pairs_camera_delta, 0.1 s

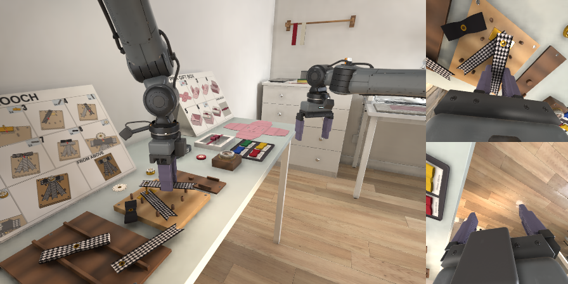R 356 -23 839, 1 94 34, 98 -7 16, 94. L -110 101 581, 1 94 34, 12 -34 93, 26. Base. Camera 344, -1 -94 -34

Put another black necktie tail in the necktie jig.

L: position x=-1 y=+1 z=+1 grip=-6 | base forward=+0 left=+0 turn_left=+0.0
